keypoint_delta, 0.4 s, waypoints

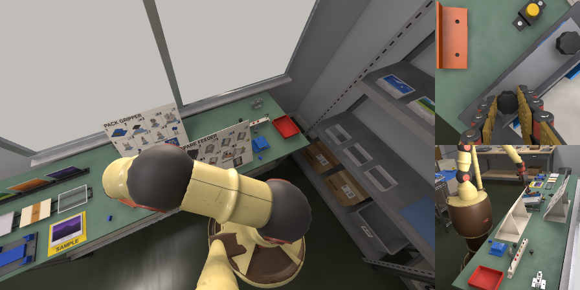R -383 834 184, -8 98 19, 31 -16 94, 26. Base. Camera 949, 0 88 48, 100 0 0

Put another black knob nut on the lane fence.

R500505501503498509497501491 B500500500
